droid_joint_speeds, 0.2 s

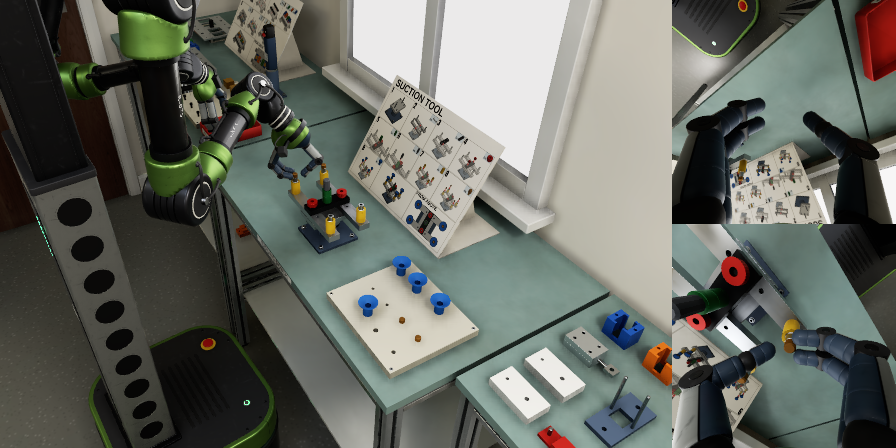R joints -38 -12 116 -45 -92 -108, 385 -100 137, 7 -8 -99, -76 64 -10, 16, tips 0 -17 130, 12 16 131, -12 16 130. L joints -36 -34 137 -46 -83 -97, 318 165 188, 26 -6 -96, 68 72 14, 42, tips 0 30 145, 12 -29 146, -12 -29 146. Torso joints 763. Base. Camera -213 -1152 970, 43 64 -63, 83 -56 -1

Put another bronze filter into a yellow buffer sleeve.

[0.02, 0.12, 0.44, -0.06, -0.45, -0.36, 0.87, 0.000, 0.000, 0.000, 0.000, 0.000, 0.000, 0.000, 0.000, 0.000, 0.00, 0.00, 0.00, 0.00, 0.00, 0.00, 0.67, 0.000, 0.000, 0.000, 0.000, 0.000, 0.000, 0.000, 0.000, 0.000, 0.000, 0.000, 0.000, 0.00]
